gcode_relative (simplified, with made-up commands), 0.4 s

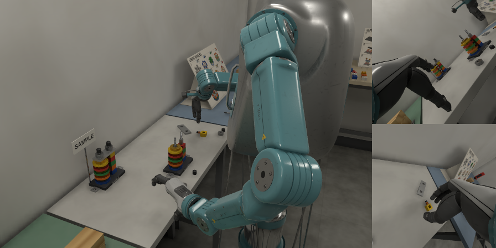R 337 -249 123, 0 0 -100, 45 -89 0, 39, tips 16 20 124, 21 74 125, 4 75 125. L 274 250 82, 55 -33 -77, -66 40 -64, 96, tips 15 12 123, 21 -106 124, 4 -106 125. Base. Camera -36 970 710, 30 -85 -44, -94 -33 0

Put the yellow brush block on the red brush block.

T1 G91 G1 X-2.5 Y-43.3 Z-20.8 A0.0 B-0.1 C-15.9 S40.9
T1 M100 (thumb) -0.4 -1.5 -0.3
T1 M100 (middle) 0.0 0.2 0.5
